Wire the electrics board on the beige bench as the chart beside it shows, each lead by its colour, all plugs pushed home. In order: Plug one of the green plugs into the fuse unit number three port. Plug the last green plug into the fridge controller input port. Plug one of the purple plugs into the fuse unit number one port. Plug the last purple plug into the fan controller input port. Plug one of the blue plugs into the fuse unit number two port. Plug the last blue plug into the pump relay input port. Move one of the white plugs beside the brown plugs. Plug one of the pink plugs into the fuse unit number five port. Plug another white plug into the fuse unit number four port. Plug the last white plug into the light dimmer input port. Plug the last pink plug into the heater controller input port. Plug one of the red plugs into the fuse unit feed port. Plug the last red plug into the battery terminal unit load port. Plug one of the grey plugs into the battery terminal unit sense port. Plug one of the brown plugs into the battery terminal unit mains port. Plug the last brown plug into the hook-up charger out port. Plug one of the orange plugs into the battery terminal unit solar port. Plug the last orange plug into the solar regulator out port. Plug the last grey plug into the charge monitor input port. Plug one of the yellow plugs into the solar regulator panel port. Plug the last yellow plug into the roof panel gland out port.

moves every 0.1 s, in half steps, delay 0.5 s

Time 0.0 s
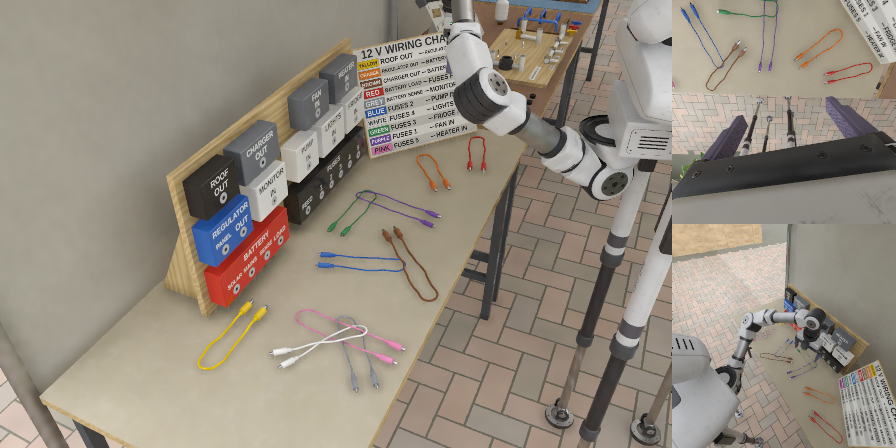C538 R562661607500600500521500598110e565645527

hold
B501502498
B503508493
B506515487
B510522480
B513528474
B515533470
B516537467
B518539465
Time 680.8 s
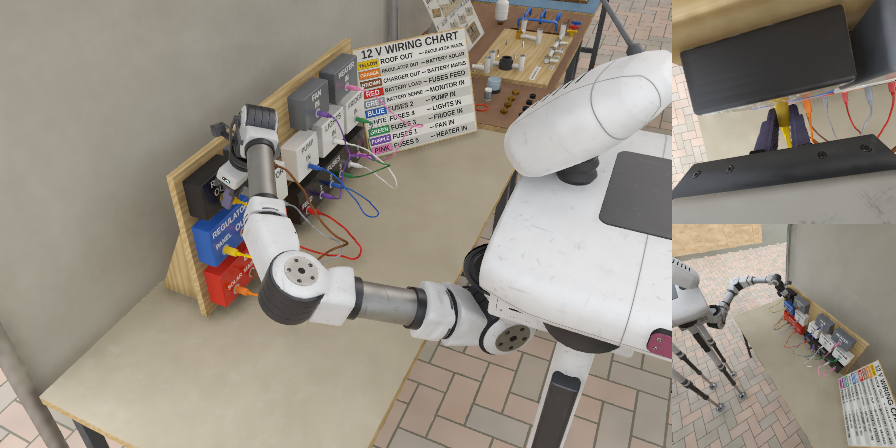C538 R433693509461590520546500589016e475665413

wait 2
R494500502
R498500501
R502500499
R505500496
R508500497
hold
R505500496
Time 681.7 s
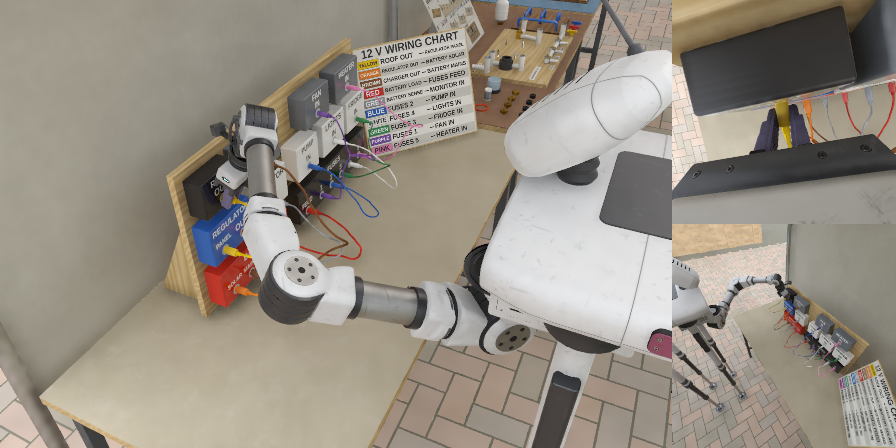C538 R432693510461590520546500589016e475665413

R503500498
hold
hold
hold
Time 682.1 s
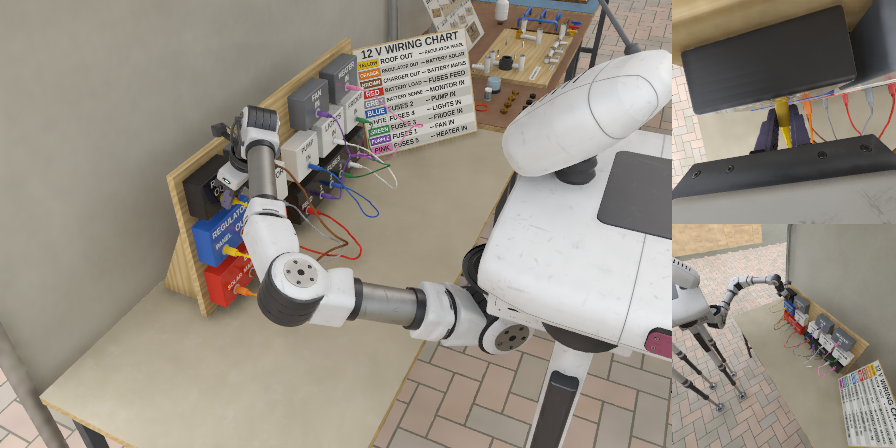C538 R432693509460589521546500589016e475665412

R502500499
hold
hold
R503500498
hold
hold
R500498500500500500500
hold
hold
hold
R500500500500500500515
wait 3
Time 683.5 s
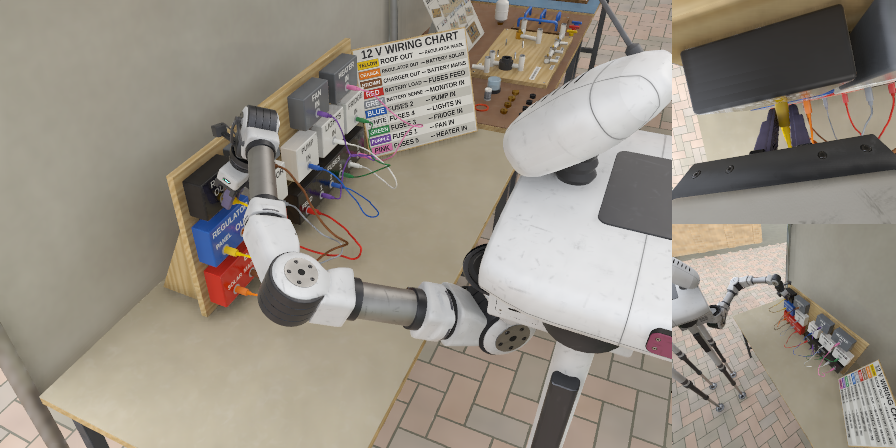C538 R432693509460589520546500589016e475665413

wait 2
R503496498
R509486496
R517474490
R525460486
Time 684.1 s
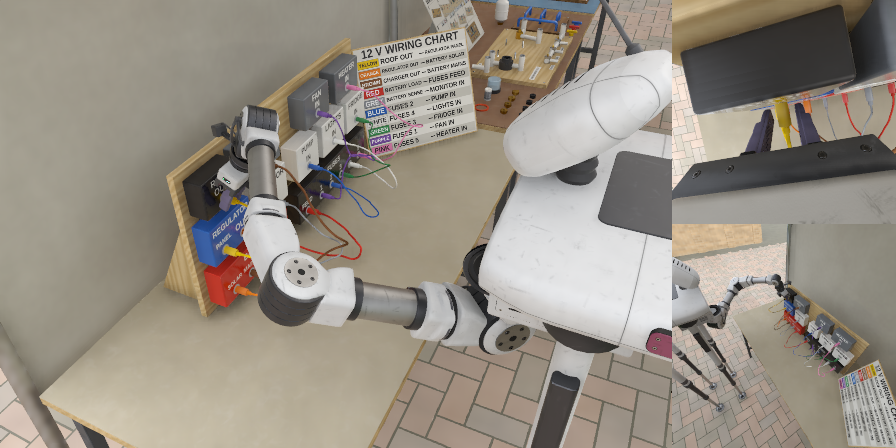C538 R432693510460589521546500589031e475665413

R530454483499500498529
R538456477499502498500
R541460472499504498540
R542462469499506498540
R543466468499508498540
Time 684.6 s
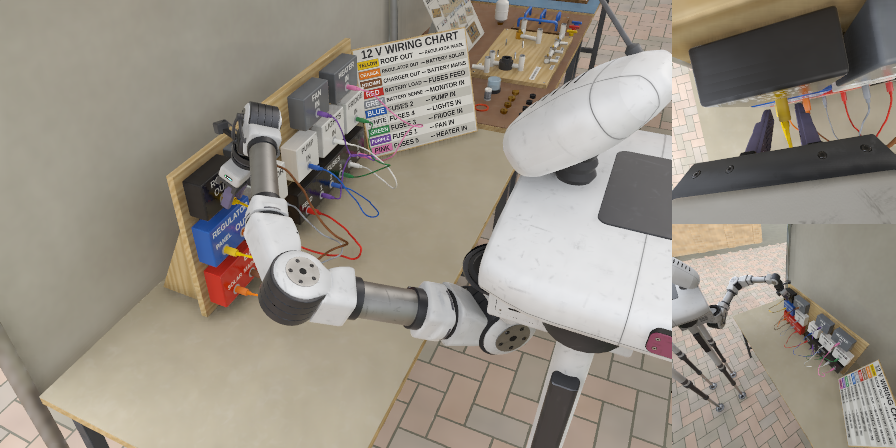C538 R434690508460589520546500589031e476663411

R549474468499512498540
R553480468499516498540
R554486465499518498536
R552488466500520500500
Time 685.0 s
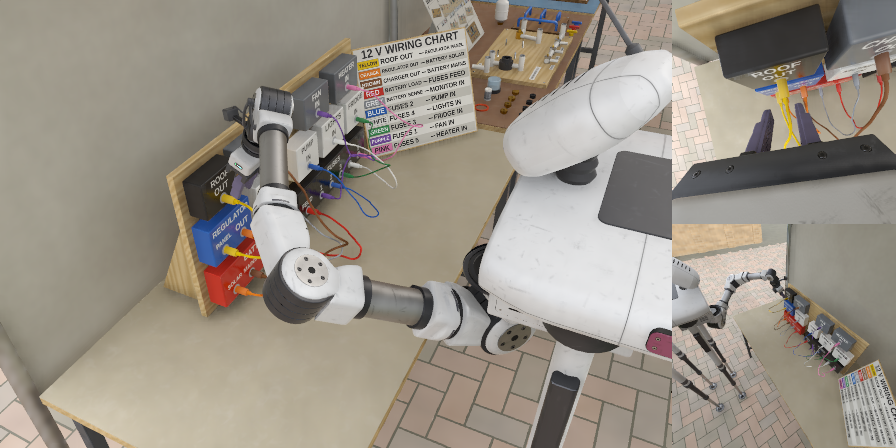C538 R442681503461590521547500588031e479658407

R553488468500520500500
R555488466499520498500
R555486466499520498500
R552488469500520497500
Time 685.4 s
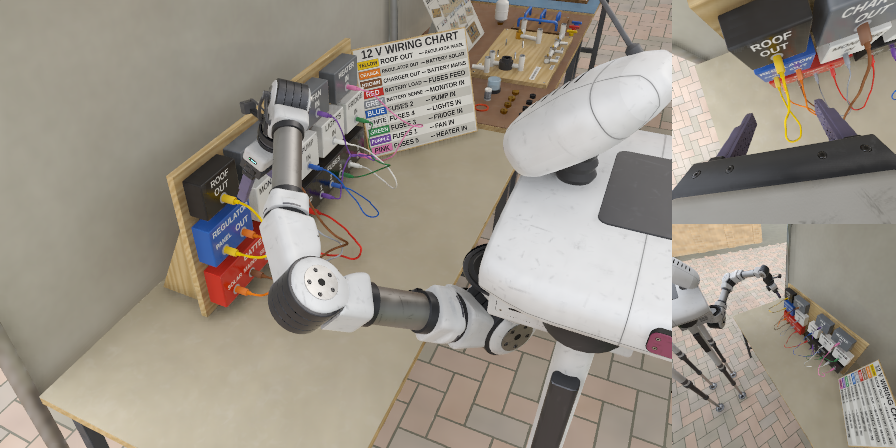C538 R452674496463590523555500584089e482657400

R542490476502516499500
R530494483500512500500
R516498491
hold
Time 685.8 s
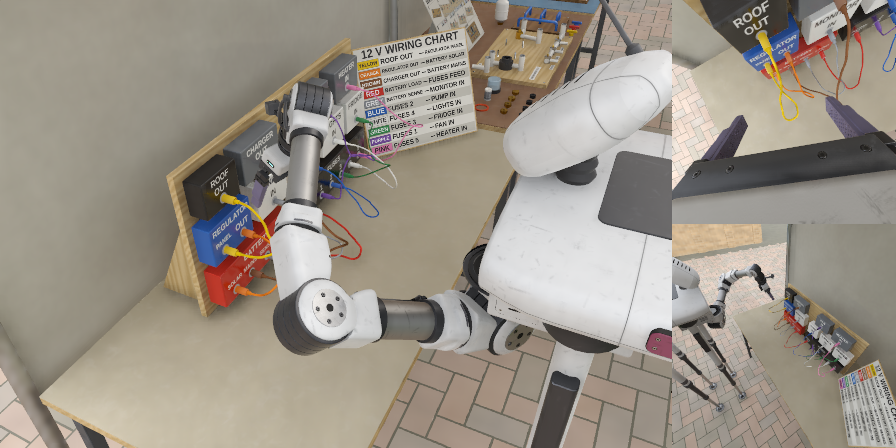C538 R464672489467590528566501575110e484659391

R500500500
hold
hold
hold
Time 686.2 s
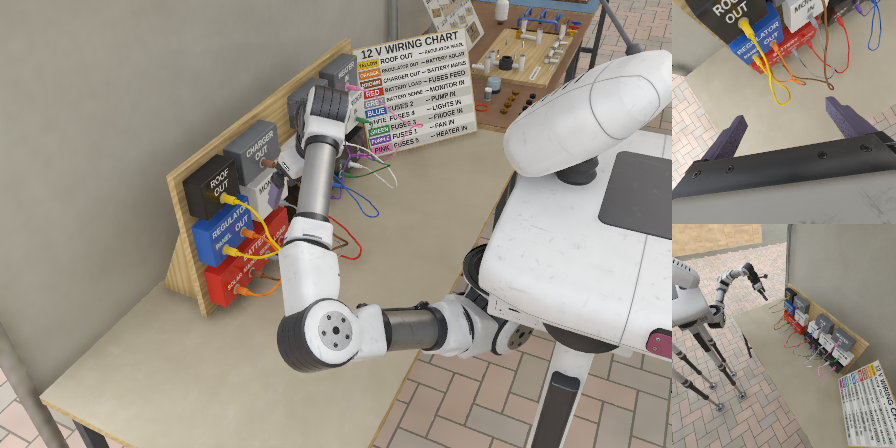C538 R473669483471590533575500566110e486662386

hold
hold
hold
hold
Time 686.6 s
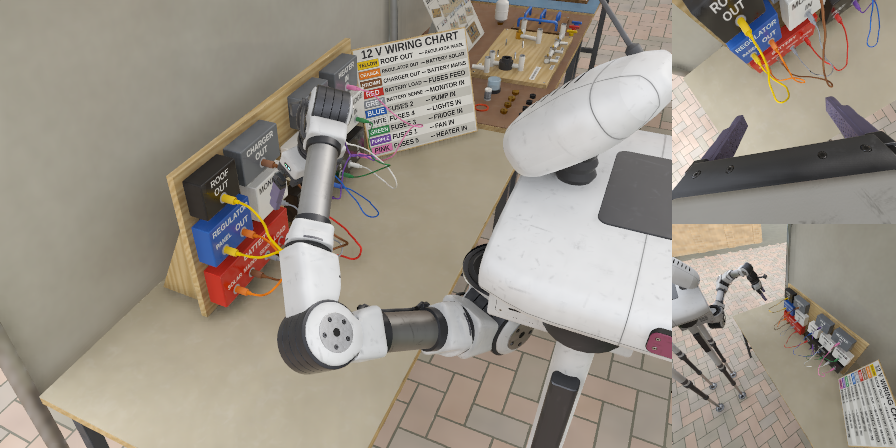C538 R474669483471590533575500566110e486662386

hold
hold
hold
hold
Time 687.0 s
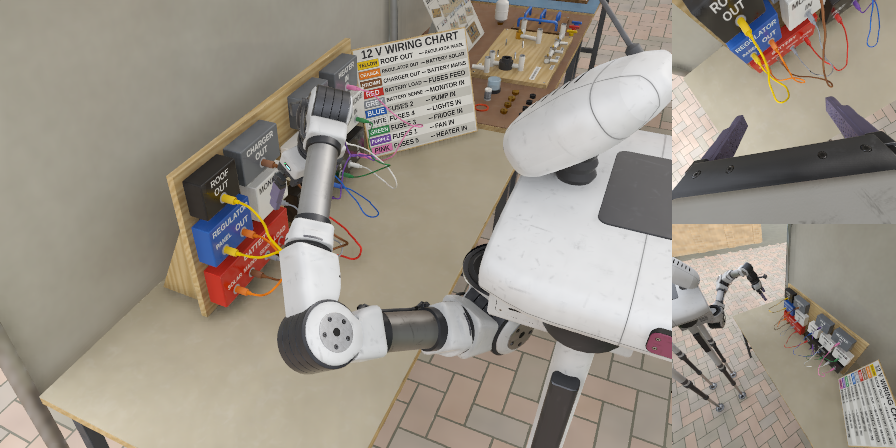C538 R474669483471590533575500566110e486662386

done
